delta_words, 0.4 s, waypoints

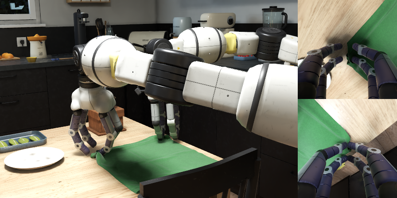R 65 454 1431, 8 100 -2, 21 0 98, 0, tips 29 -11 236, 29 13 235, -29 10 235, -29 -9 236. L -198 452 1293, 1 99 16, 95 3 -30, 35, tips 29 30 235, 29 -31 235, -29 -30 235, -29 31 234. Camera 1232, 0 21 98, 100 2 0

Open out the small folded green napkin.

R down 1 tipaway 0t500526487i500465482m500465481r500536480 L left 7 down 1 away 2 tipaway 0 close 1t500500500i500500500m500500500r500501501
